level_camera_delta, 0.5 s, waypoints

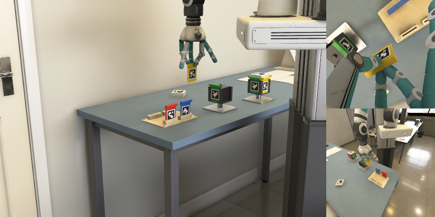R 115 262 1626, -1 100 0, -69 -1 73, 7, tips 0 -12 145, 97 -31 141, 6 10 146, -6 10 146, -99 -32 141. Base. Camera 1292, 0 27 96, 100 2 0

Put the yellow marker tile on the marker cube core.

R632507531499500498508t500528478i494502503m487477481r513477481l502501501 B500500500
